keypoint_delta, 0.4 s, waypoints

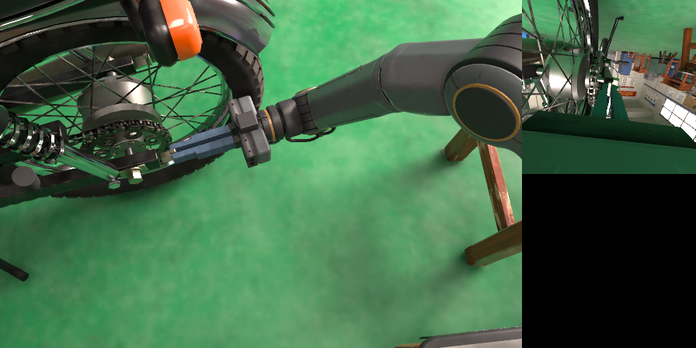R -181 687 334, -95 0 -32, 32 -1 -95, 8. Camera 988, -3 92 39, 100 4 0

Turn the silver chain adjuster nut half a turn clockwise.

R500500500493501521507500479
